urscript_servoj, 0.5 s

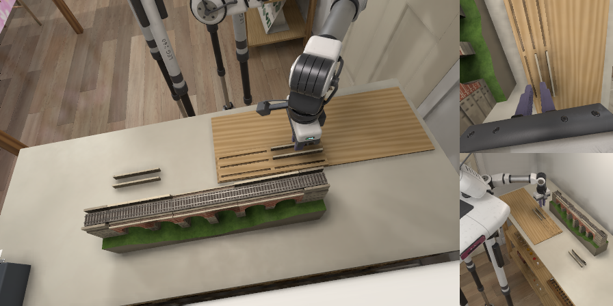R joints -51 101 85 109 78 91 56, 707 -40 105, 1 0 -100, -91 42 -1, 15. Torso joints 580. Base. Camera 932 -302 670, -46 16 -87, 52 85 -12
servoj([-0.8855, 1.7675, 1.4800, 1.9049, 1.3619, 1.5860, 0.9725])
rq_move(220)
set_torso([0.580])
set_base([0.000, 0.000, 0.0000])

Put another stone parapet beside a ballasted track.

servoj([-0.9220, 1.7066, 1.5650, 1.9504, 1.4502, 1.5214, 0.9779])
set_base([0.000, 0.000, -0.0002])
